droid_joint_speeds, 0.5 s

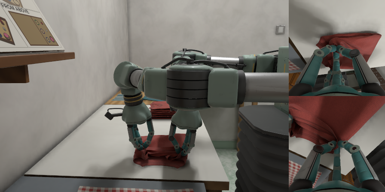R joints 94 14 -97 114 -131 111 61, 418 -28 37, 13 -13 -98, -99 -6 -12, 3, tips 0 -9 149, 8 5 149, -7 5 149. L joints 91 6 -92 66 -111 103 -31, 552 -31 50, -12 -14 -98, 53 -84 6, 1, tips 0 6 148, 7 -5 148, -7 -6 148. Torso joints 237. Base. Camera 441 736 368, 12 -97 -20, -99 -12 -2

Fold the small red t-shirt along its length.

[0.00, 0.00, 0.00, 0.00, 0.00, 0.00, 0.00, 0.76, 0.000, 0.000, 0.000, 0.000, 0.000, 0.000, 0.000, 0.000, 0.000, 0.00, 0.00, 0.00, 0.00, 0.00, 0.00, 0.00, 0.78, 0.000, 0.000, 0.000, 0.000, 0.000, 0.000, 0.000, 0.000, 0.000, 0.000, 0.000, 0.000, 0.000]
